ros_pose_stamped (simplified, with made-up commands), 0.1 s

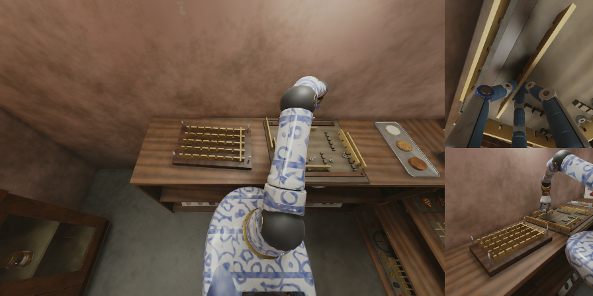R 587 -262 45, 0 -1 -100, -100 -1 0, 1, tips 0 -12 147, 4 5 146, -6 5 145. Base. Head 0 57. Camera 10 151 728, 54 0 -84, 0 -100 0
pose: {position: {x: 0.5870, y: -0.2618, z: 0.0452}, orientation: {x: 0.709, y: -0.705, z: 0.003, w: 0.002}}
gripper: {position: 0.0012}
thumb: {thumb_x: 0.0000, thumb_y: -0.0116, thumb_z: 0.1466}
index: {index_x: 0.0044, index_y: 0.0046, index_z: 0.1463}
middle: {middle_x: -0.0062, middle_y: 0.0047, middle_z: 0.1450}
base: {forward: 0.0000, left: 0.0000, turn_left: 0.000}
head: {pan: 0.002, tilt: 0.999}

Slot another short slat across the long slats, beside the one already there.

pose: {position: {x: 0.5861, y: -0.2618, z: 0.0520}, orientation: {x: 0.709, y: -0.705, z: 0.003, w: 0.002}}
gripper: {position: 0.0443}
thumb: {thumb_x: 0.0000, thumb_y: 0.0226, thumb_z: 0.1206}
index: {index_x: -0.0301, index_y: -0.0176, index_z: 0.1050}
middle: {middle_x: 0.0287, middle_y: -0.0169, middle_z: 0.1075}
base: {forward: 0.0000, left: 0.0001, turn_left: 0.000}
head: {pan: 0.003, tilt: 0.999}
